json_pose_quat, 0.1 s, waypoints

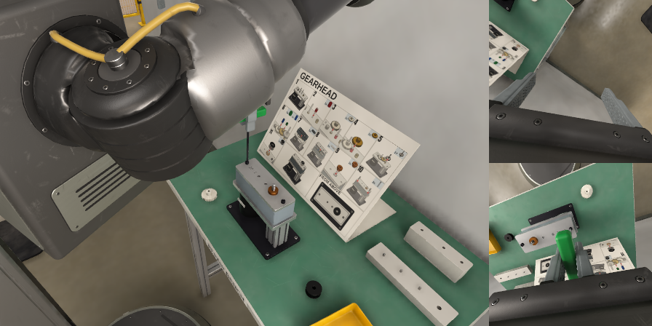R 422 -139 1110, -1 1 -100, 50 87 0, 17. L 583 188 1256, 0 0 -100, 0 100 0, 110. Base. Camera -93 -473 1554, 61 41 -68, 55 -83 0
{"right": {"position": [0.422, -0.139, 1.110], "rotation": [0.004, -0.257, -0.966, -0.003], "gripper": 0.017}, "left": {"position": [0.583, 0.188, 1.256], "rotation": [0.000, 0.000, -1.000, 0.000], "gripper": 0.110}, "base": [0.000, 0.000, 0.000]}

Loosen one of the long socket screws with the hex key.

{"right": {"position": [0.422, -0.139, 1.114], "rotation": [0.007, -0.267, -0.964, -0.002], "gripper": 0.000}, "left": {"position": [0.582, 0.189, 1.256]}}
